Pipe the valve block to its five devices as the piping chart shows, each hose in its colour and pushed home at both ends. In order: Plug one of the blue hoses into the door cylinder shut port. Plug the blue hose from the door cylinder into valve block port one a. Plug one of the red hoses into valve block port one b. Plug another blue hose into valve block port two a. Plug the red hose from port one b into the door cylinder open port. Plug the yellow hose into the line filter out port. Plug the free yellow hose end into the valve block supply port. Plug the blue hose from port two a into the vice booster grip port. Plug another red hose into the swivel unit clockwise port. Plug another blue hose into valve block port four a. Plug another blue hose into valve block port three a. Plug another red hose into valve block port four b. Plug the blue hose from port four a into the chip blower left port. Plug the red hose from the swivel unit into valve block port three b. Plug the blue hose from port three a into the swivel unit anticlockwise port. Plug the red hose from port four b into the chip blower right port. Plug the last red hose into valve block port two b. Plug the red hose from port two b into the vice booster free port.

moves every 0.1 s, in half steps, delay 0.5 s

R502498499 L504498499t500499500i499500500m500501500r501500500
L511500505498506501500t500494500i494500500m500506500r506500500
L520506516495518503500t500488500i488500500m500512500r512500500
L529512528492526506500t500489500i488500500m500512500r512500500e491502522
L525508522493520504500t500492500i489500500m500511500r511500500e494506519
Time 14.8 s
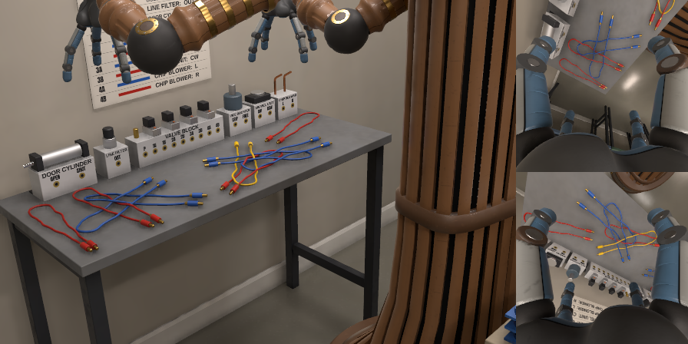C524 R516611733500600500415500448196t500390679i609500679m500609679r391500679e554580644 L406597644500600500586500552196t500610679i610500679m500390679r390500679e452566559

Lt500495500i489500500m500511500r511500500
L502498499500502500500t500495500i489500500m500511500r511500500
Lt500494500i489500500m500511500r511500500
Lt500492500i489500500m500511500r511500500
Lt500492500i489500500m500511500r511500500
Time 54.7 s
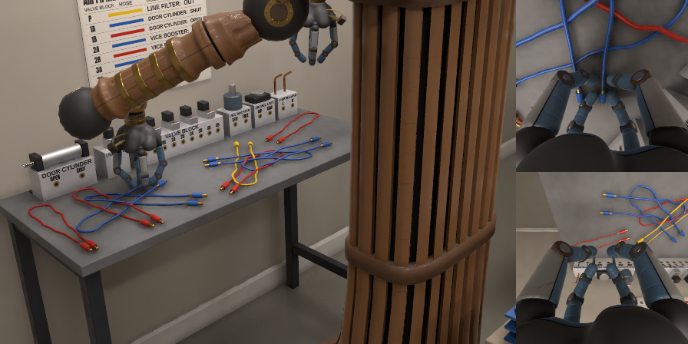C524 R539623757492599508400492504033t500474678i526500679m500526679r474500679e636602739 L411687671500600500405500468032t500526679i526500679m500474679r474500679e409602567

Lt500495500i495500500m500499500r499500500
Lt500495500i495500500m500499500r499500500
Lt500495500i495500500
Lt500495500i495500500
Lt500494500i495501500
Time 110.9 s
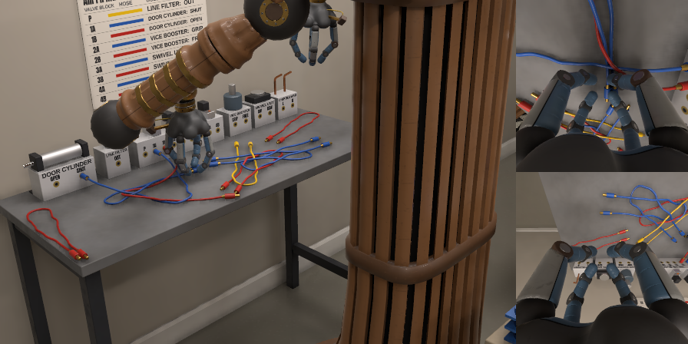C524 R539623757492599507400492504033t500474678i526500679m500526679r474500679e636602739 L444685689500600504404499527034t500527679i526500679m500474679r472503677e419615585

L507506492
L505506489r498499502
L505508489r496501502
L505512489r495501502
L503518490r494501502
L502520494r492502504
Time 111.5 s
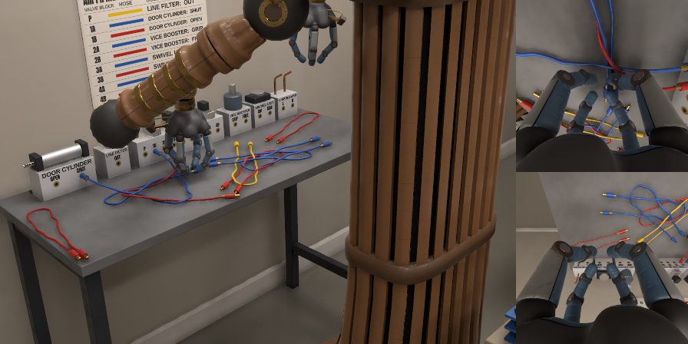C524 R539624757492599507400492503033t500474678i526500679m500526679r474500679e636602739 L444684688500600502404500527034t500527679i526500679m500474679r476498679e419614585

L500522494r490503505
L500522494r488503507
Lr486504508
Lr484504509
Lr483504509
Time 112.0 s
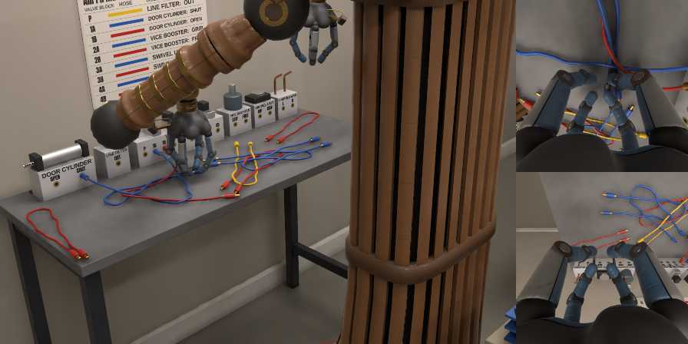C524 R539623757492599508400492504033t500474678i526500679m500526679r474500679e636602739 L446685687500600502404500528034t500527679i526500679m500474679r480497676e419615585

L498518493496500499500r481505510
L496508493501508490500r480505510
L492498491507516477500r479505511
L490500491511518472500r479504509
L492506491511516470500r483501506
L495508494511512470500r488499504
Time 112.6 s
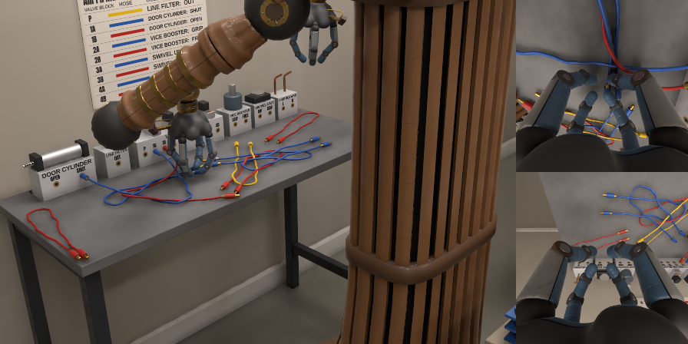C524 R539623757492599508400492504033t500474678i526500679m500526679r474500679e636602739 L446685687500600502404500528034t500527679i526500679m500474679r481498675e420615585

L497508497509508471500r494498502
L497502497507504477500r502498499
L499502496507500483500r512498495
L504502493507500485500r514498494
L508504488504500487500
